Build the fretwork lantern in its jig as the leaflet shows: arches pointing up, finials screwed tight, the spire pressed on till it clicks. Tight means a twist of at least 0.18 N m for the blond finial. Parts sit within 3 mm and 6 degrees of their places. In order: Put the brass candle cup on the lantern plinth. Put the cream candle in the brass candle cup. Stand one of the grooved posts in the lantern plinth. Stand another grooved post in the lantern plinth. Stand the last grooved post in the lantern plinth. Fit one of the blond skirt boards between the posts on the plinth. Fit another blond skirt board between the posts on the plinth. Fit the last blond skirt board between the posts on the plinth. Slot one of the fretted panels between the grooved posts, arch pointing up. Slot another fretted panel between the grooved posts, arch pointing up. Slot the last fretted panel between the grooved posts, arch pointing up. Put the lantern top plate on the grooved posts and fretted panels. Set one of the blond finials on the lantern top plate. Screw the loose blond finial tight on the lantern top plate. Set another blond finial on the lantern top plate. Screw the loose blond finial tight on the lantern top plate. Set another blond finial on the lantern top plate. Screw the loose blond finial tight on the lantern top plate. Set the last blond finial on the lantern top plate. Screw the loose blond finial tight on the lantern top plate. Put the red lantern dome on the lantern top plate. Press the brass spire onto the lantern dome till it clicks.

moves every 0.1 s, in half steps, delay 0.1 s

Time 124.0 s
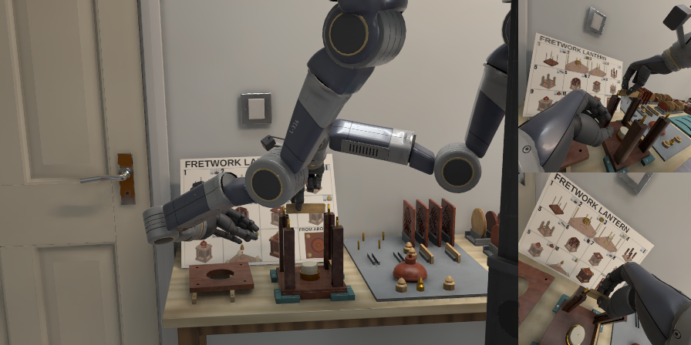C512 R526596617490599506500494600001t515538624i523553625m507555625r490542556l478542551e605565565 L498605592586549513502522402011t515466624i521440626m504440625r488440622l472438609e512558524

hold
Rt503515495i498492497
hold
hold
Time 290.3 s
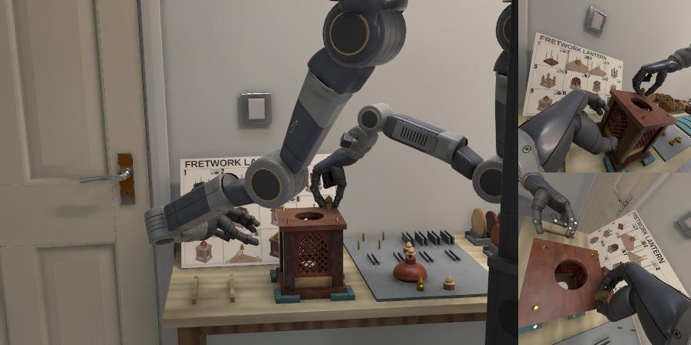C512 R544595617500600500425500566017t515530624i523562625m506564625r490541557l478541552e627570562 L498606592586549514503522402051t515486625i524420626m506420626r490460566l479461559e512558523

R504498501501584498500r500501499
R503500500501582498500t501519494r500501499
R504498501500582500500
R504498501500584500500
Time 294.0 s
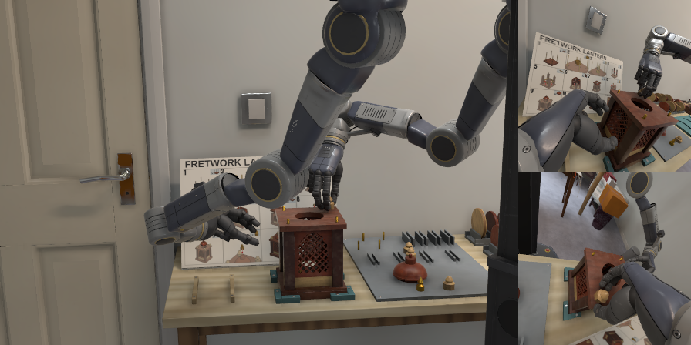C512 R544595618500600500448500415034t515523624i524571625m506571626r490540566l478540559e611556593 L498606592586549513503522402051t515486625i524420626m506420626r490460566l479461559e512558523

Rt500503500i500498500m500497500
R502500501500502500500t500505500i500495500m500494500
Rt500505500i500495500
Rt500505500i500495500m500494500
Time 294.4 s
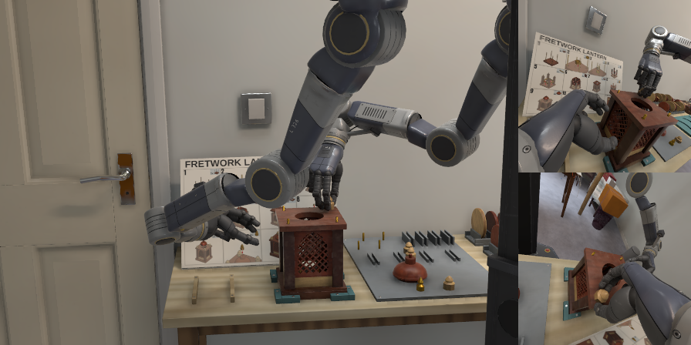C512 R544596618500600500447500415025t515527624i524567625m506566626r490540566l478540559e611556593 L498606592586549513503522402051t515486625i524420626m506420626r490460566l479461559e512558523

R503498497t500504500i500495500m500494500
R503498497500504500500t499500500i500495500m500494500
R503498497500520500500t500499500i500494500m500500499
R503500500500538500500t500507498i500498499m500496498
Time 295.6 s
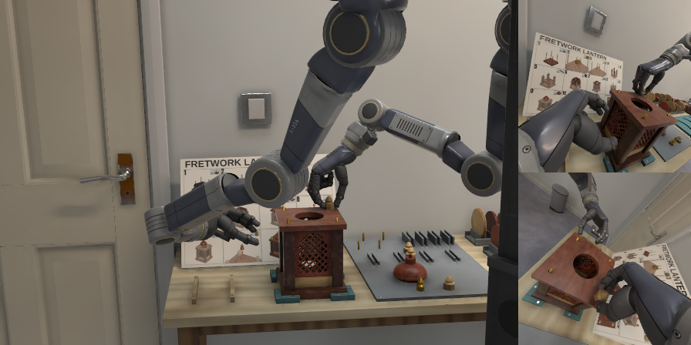C512 R544595618500600500402500519018t515530624i524562625m506563626r491540560l479540554e625569568 L498606592586549513503522402051t515486625i524420626m506420626r490460566l479461559e512558523

R501498498502582501500r499501497l500501498
R504498498500582500500l500501498
R503498500500582500500
R501498498500582500500
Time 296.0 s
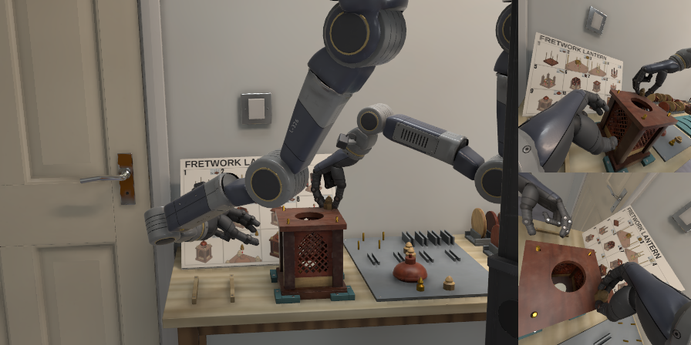C512 R544595618500600500430500572018t515530624i524562625m506563626r490541557l478541552e627570563 L498606592586549513503522402051t515486625i524420626m506420626r490460566l479461559e512558523

R503498500500584500500r500502499l500501499
R503498500500584500500
R503498500500582500500
R503498500500582500500
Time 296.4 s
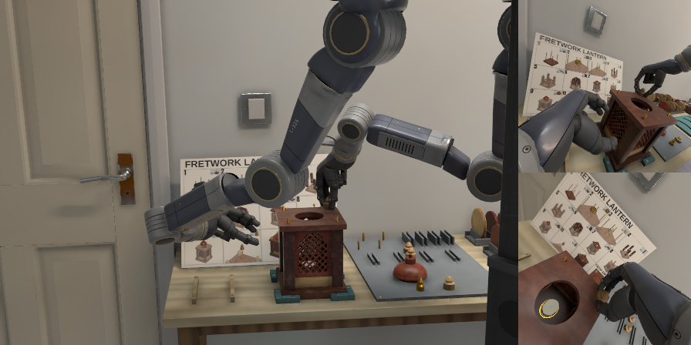C512 R544595618500600500485500599018t515530624i524562625m506563626r490543556l478542551e620569566 L498606592586549513503522402051t515486625i524420626m506420626r490460566l479461559e512558523

R503498500500584500500
R503498500500580500500
R503498500500568500500
R503498500500552500500
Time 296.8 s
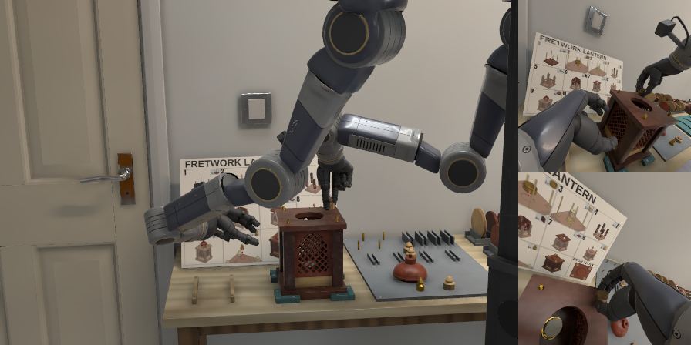C512 R544595618500600501542499591018t515530624i524562625m506563626r490543556l478542551e606564569 L498606592586549513503522402051t515486625i524420626m506420626r490460566l479461559e512558523

R503498500500528500500
hold
hold
hold
hold
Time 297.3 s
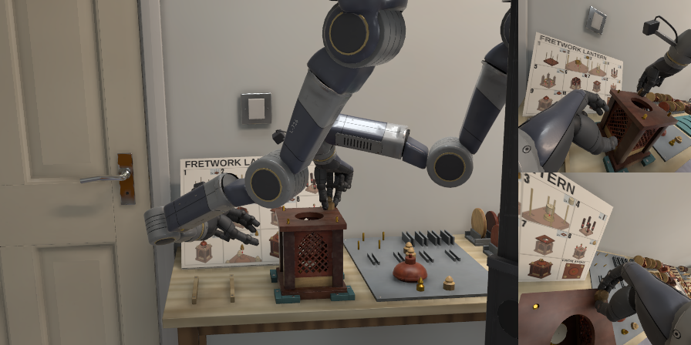C512 R544595618500600501553499585018t515530624i524562625m506563626r490543556l478542551e603563570 L498606592586549513503522402051t515486625i524420626m506420626r490460566l479461559e512558523

R503496500
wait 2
Rt501511497i499496499m500494498
R503496500499496502500t500501500i500501500m500499500
R503496500499478502500t500499500i500502500m500501500
R503498500500456500500t500498500i500503500m500503500
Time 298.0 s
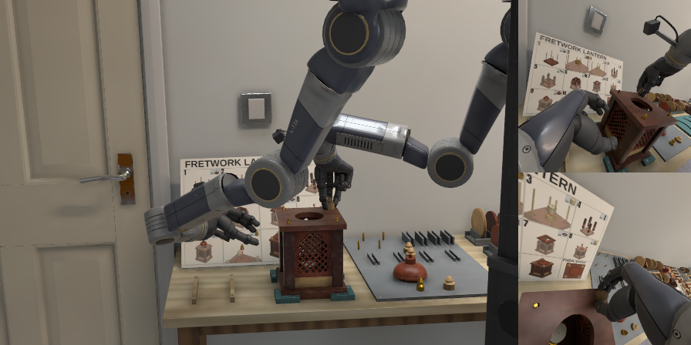C512 R544595618500600500547500589021t515528625i524563625m506564626r490543556l478542551e604563569 L498606592586549513503522402051t515486625i524420626m506420626r490460566l479461559e512558523

R504500498500428500500t500497500i500504500m500504500
R504500498500406500500t500494499i500506500m500507499r500499502l500499501
R504500498500398500500t500494499i500505500r500497503l500500503
R504500498500396500500t500497500r500498506l500499503
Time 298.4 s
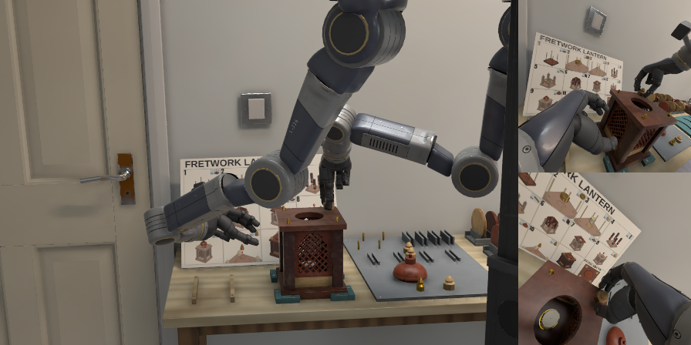C512 R544595618501600500484500599032t515523624i524569625m506571625r490541558l478541552e619569566 L498606592586549514503522402051t515486625i524420626m506420626r490460566l479461559e512558523

R503500500500398500500m500501500r500499504l501498506
R503498500500400503500i500501500
R503498500500400503500t500501500r500500502l500500503
R503500500499400502500m500499500r500500502l500500502e506498524
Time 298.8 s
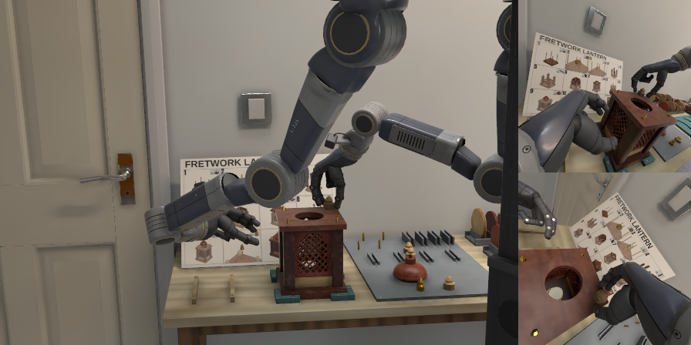C512 R544595618501600500421501561034t515522624i524571625m506572625r490540562l478540558e627570563 L498606592586549514503522402051t515486625i524420626m506420626r490460566l479461559e512558523

R503500500499400502500r500500502
R504500501499398502500r500500502
R503500500499396502500r500500502
R500498500499394502500
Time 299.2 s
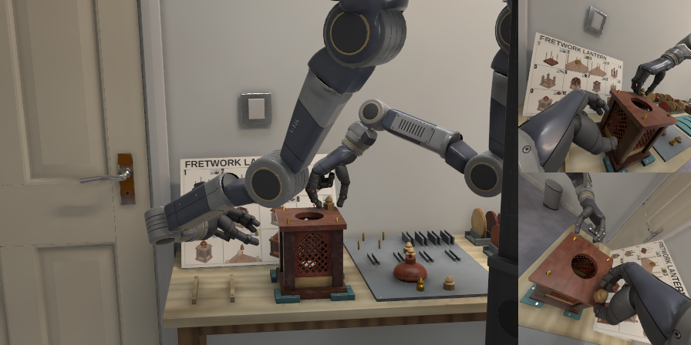C512 R544595618500600501401501489034t515522624i524571625m506571625r490540565l478539559e624568575 L498606593586549514503522402051t515486625i524420626m506420626r490460566l479461559e512558523

R501498498497394500500r500500501
R503498497498396499500
R503498500500414500500
R503496500499436502500
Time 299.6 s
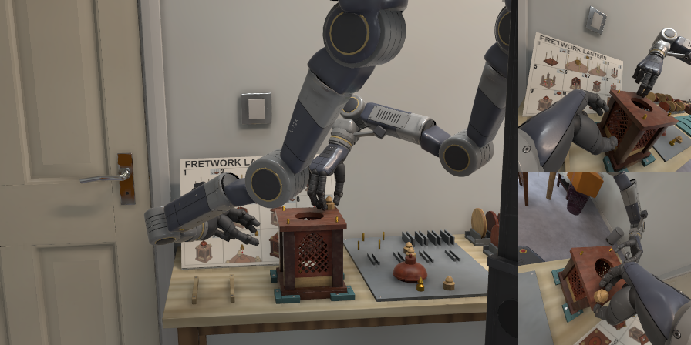C512 R544595618500600501434501425034t515522624i524571625m506571625r490540566l478539559e615559591 L498606593586549513503522402051t515486625i524420626m506420626r490460566l479461559e512558523

R504498498497462500500
R503498497
hold
hold
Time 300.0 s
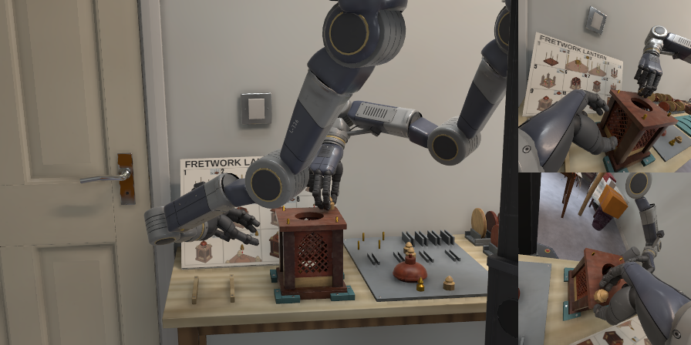C512 R544595618500600499448500415034t515522624i524571625m506571625r490540566l478539559e612556595 L498606592586549513503522402051t515486625i524420626m506420626r490460566l479461559e512558523

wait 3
R501500498
hold
hold
Rt500502500i500498500m500498500
Rt500505500i500496500m500495500
Ri500496500
Rt500504500i500496500m500495500
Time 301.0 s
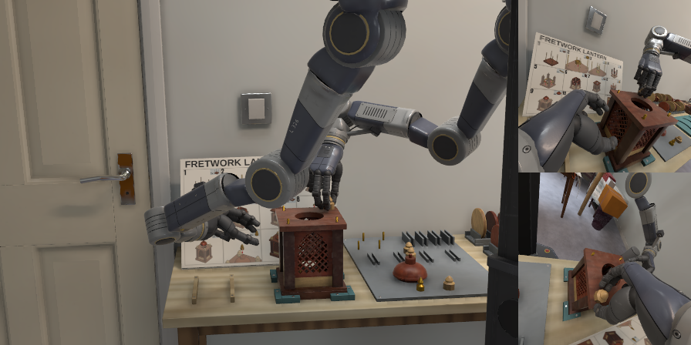C512 R544595618500600499447500415028t515525624i524569625m506568625r490540566l478539559e612556595 L498606592586549513503522402051t515486625i524420626m506420626r490460566l479461559e512558523

Rt500504500i500496500m500495500
R501498498502504501500t500504500i500496500m500495500
R501498498502514501500t499499500i500496500m500500499
R503500500500528500500t500501500i499500500m500499500
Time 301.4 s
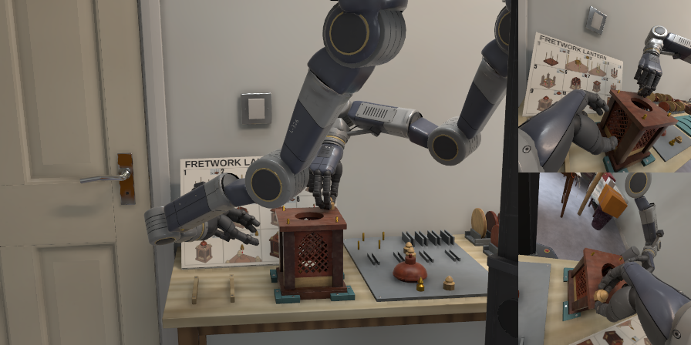C512 R544595618500600500445500416021t516528625i524564625m506564626r490540566l478539559e613557594 L498606592586549513503522402051t515486625i524420626m506420626r490460566l479461559e512558523

R503500500500544500500t501511497i499496499m500495498r500500499l501500499
R502498501500558500500t502519495i499493498m500491497r500500497l501500497
R503498500500564500500t501516495
R503498497500566500500t502517495i499491497r500500497
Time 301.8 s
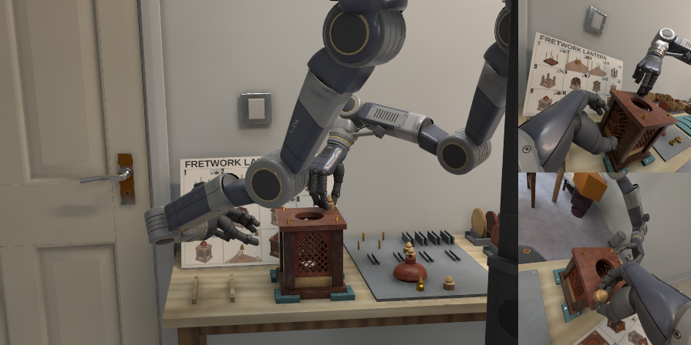C512 R544595618500600500419500441018t514530624i524564625m506562625r490540564l479540557e618563585 L498606593586549513503522402051t515486625i524420626m506420626r490460566l479461559e512558523

R503498497500566500500i498491497m499493497r500500497l500500498
R500498497500566500500t504517495i498490497m499492497l501501498
R500498497500564500500t505520493m499491496r500500497l501501498
R500498497502564501500t504518494m500493497r500501497l500501498
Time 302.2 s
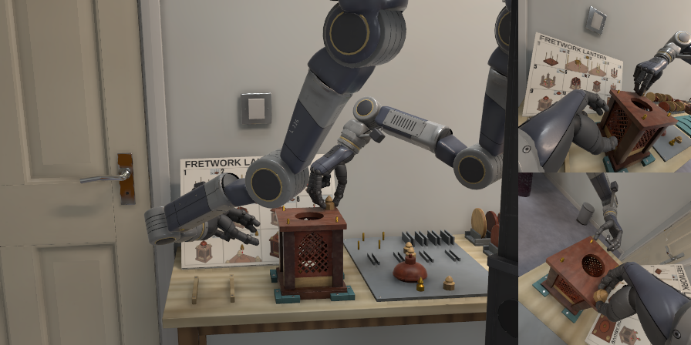C512 R544595618500600499401500487017t514530624i524563625m506561625r490540561l479540555e624568574 L498605592586549513503522402051t515486625i524420626m506420626r490460566l479461559e512558523

R500498497503566500500t504521493i498490497m500492497l500500498
R500498497501566498500t505523492i498488496m500491496r500501498l500500498
R500498497500564500500t505524491r500501498l500501498
R500498497500564500500
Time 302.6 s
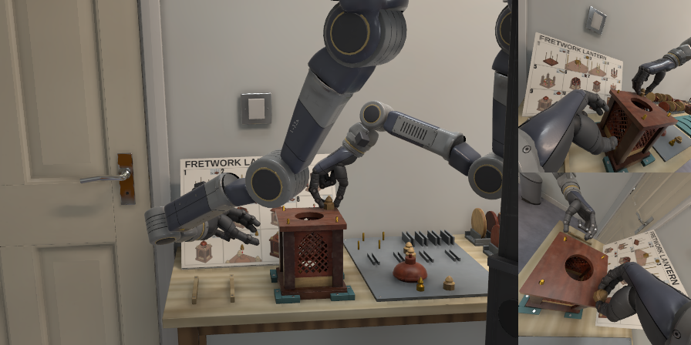C512 R544595618500600500407500536017t514530624i524563625m506561625r490541558l479541552e627570566 L498605592586549513503522402051t515486625i524420626m506420626r490460566l479461559e512558523

R498498496500566500500r499501499
R498498496500566500500
R498498496500564500500
R497498497501564498500r500502499
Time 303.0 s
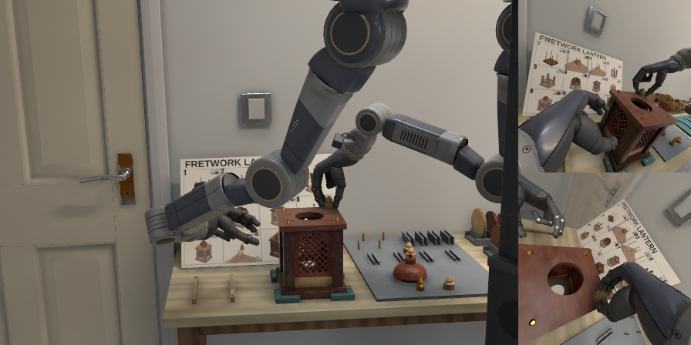C512 R545595618500600499435500576017t514530624i524563625m506561624r490542556l478542551e627570564 L498605593586549513503522402051t515486625i524420626m506420626r490460566l479461559e512558523

R497498497501566498500
R497498497500566500500
R496498499500566500500
R497498500501566498500
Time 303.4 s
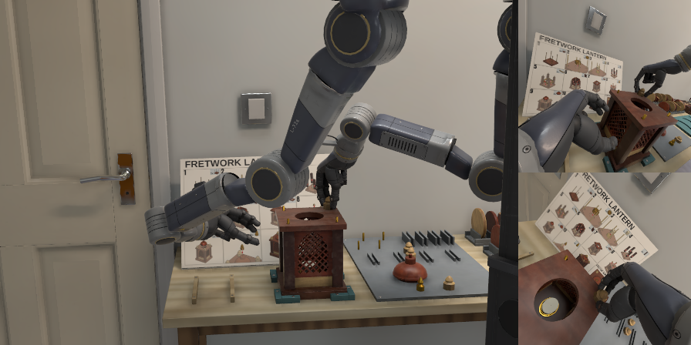C512 R545595618499600500478500598017t514530624i524563625m506561624r490543556l478542551e620569567 L498605592586549513503522402051t515486625i524420626m506420626r490460566l479461559e512558523

R498498499501564498500
R498498499498562499500
R497498500498552499500t507524492
R497498500500538500500
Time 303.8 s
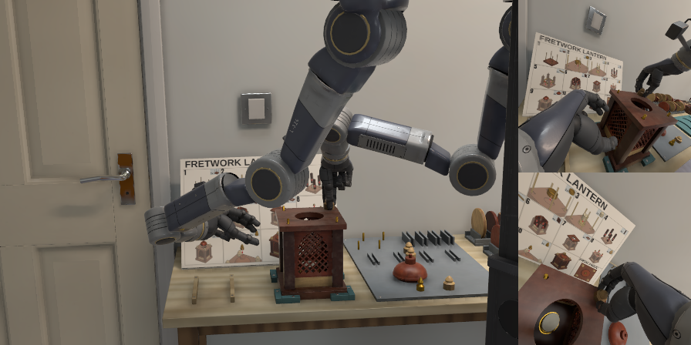C512 R544595618500600500525500597017t513530624i524563625m506561624r490543556l478542551e610565570 L498605592586549514503522402051t515486625i524420626m506420626r490460566l479461559e512558523

R499496502500520500500
hold
hold
R503500500500500500500
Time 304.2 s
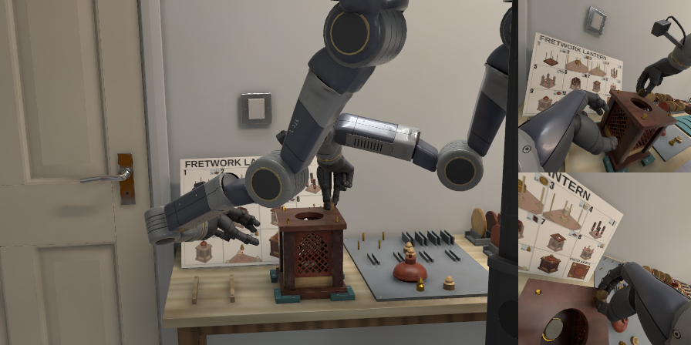C512 R544595618500600500537500593017t514530624i524563625m506561624r490543556l478542551e608565570 L498605592586549514503522402051t515486625i524420626m506420626r490460566l479461559e512558523

hold
hold
hold
R503500500500500500500
hold
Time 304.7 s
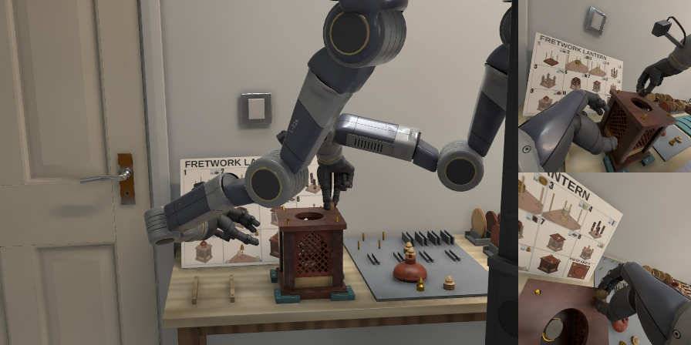C512 R545595617499600501537500593017t514530624i524563625m506561624r490543556l478542551e608565570 L498605592586549514503522402051t515486625i524420626m506420626r490460566l479461559e512558523

hold
hold
Rt506523492
R500498500t503511497i499494498m500496499
R500498500498494499500t500499500i500501500m500501500
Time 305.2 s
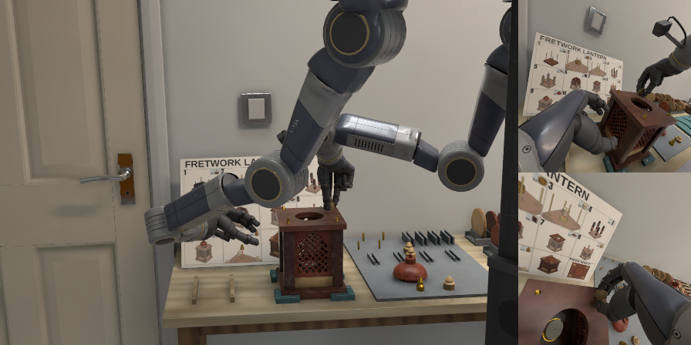C512 R545595617499600501538500593017t515530624i524563625m506561624r490543556l478542551e608565570 L498605592586549514503522402051t515486625i524420626m506420626r490460566l479461559e512558523

R500498500498472499500t500498500i500502500m500502500
R500498500498446499500t500498500i500503500m500503500
R501500498498418499500t500497500i500503500m500503500
R501500498500400500500t500494500i500506500m500507500r500498502l500499502
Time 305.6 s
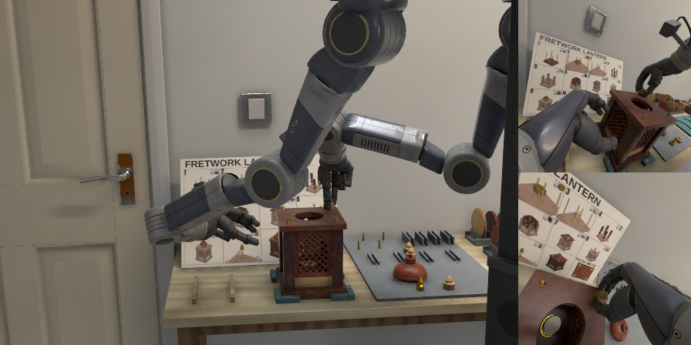C512 R544595618500600500510500600023t515527624i524566625m506564625r490543556l478542551e616568568 L498606593586549513503522402051t515486625i524420626m506420626r490460566l479461559e512558523

R504500498502394501500i500504500m500508500r500499504l500499503
R504498498502394501500t500497500i500503500m500505500r500498507l501497504
R503498500500394500500l501499505e539504504
R502498501500394500500r500500504l500500503e527498533
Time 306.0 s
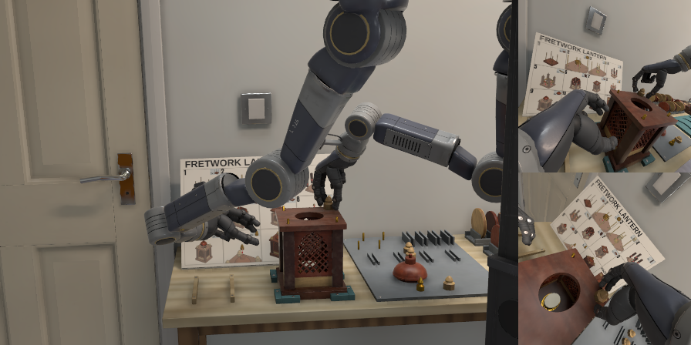C512 R544595617500600500436500577034t514522624i524571625m506571625r490541561l479539555e628570565 L498605592586549514503522402051t515486625i524420626m506420626r490460566l479461559e512558523

R502500501500394500500r500500502l500500503e517492551
R503502500499392502500r500500502
R506502500499388502500
R503500500499388502500r500499501l500500501
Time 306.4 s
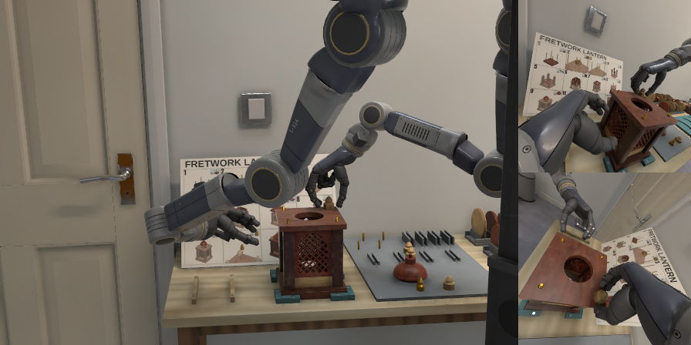C512 R544595618500600501400500508034t514522624i524571625m506571625r490541565l479539558e629567577 L498606593586549514503522402051t515486625i524420626m506420626r490460566l479461559e512558523

R503498500498388499500r500499501
R503498500498390499500
R503496500497404500500
R503496497497424500500
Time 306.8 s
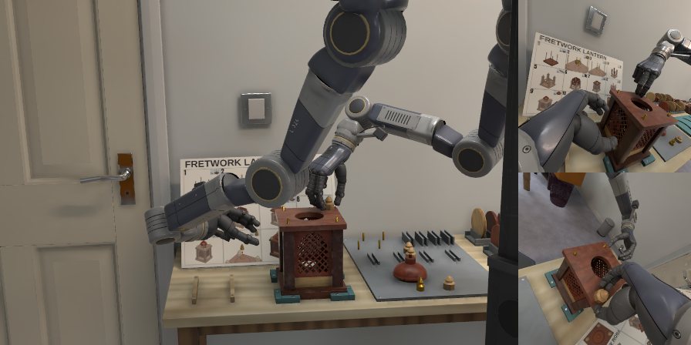C512 R544596618500600501426501433034t514522624i524571625m506571625r490540566l478539559e621557596 L498606593586549513503522402051t515486625i524420626m506420626r490460566l479461559e512558523

R503496497498456499500
R504498498
R504498498500498500500
hold
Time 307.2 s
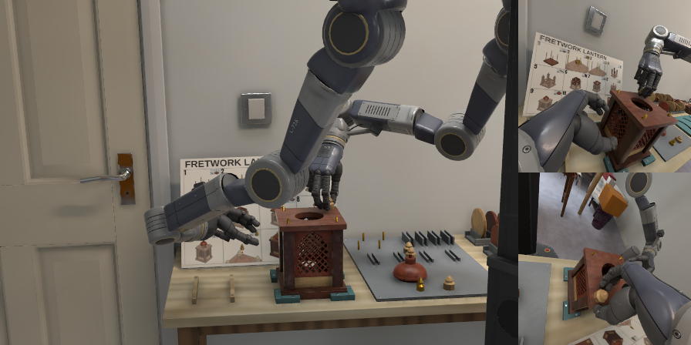C512 R544595618500600500447500415034t514522624i524571625m506571625r490540566l478539559e617554600 L498606592586549513503522402051t515486625i524420626m506420626r490460566l479461559e512558523

Rt501503500i500498500m500498500
Rt501505500i500495500m500496500
Rt500505500
Rt500504500i500495500m500496500
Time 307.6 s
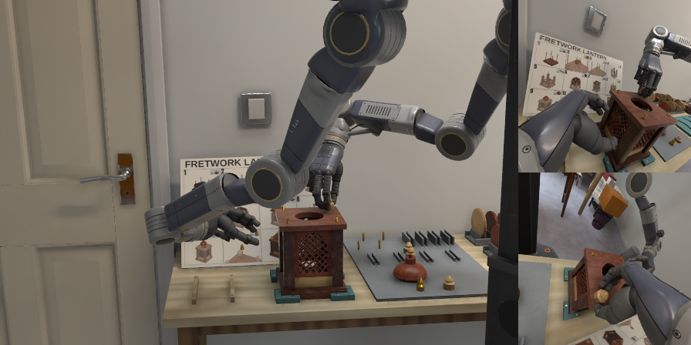C512 R544595618500600500447500415028t515525624i524568625m506569625r490540566l478539559e617554600 L498606593586549513503522402051t515486625i524420626m506420626r490460566l479461559e512558523

Rt500504500i500495500m500496500
Rt500504500i500495500m500496500
R503500497500502500500t500499500i500499500m500496501
R503500497500512500500t500499500m500499501
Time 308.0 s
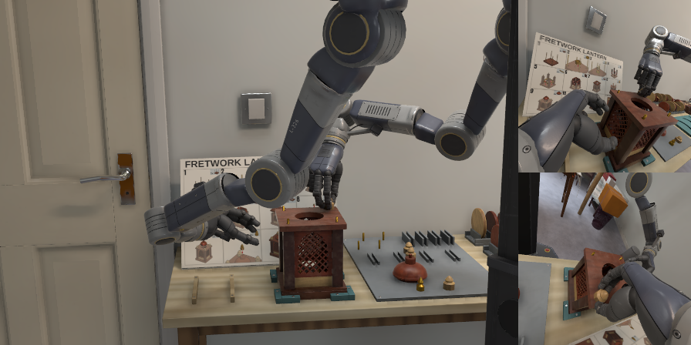C512 R544595618500600500447500415021t515528625i524564626m506564625r490540566l478539559e617554600 L498606592586549513503522402051t515486625i524420626m506420626r490460566l479461559e512558523

R501498498500524500500t501510498i499495499m500498499
R501498498500542500500t502520494i498490497m500494496r500500497l501500498
R501498498500556500500t502520494m500493496
R501498498502564501500t503520494i499491497m500492497r500500497l501501497
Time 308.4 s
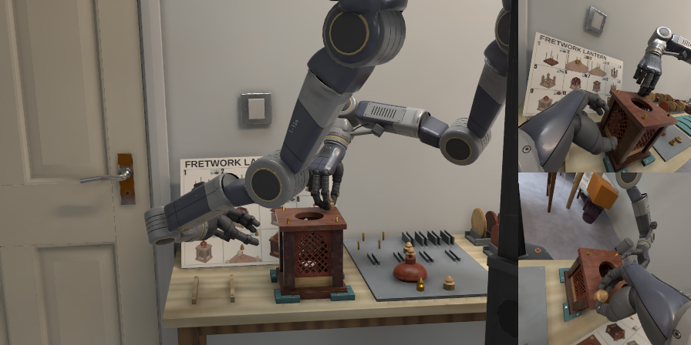C512 R544595618501600500428500430019t514529624i524562625m506564625r490540564l479539558e622559594 L498606593586549513503522402051t515486625i524420626m506420626r490460566l479461559e512558523

R501498498502566501500t503518494r500500497
R501498498500566500500l501500498
R500498497500564500500r500500497l500500498
R500498497502564501500t504521494i498490497m499490496l500500498
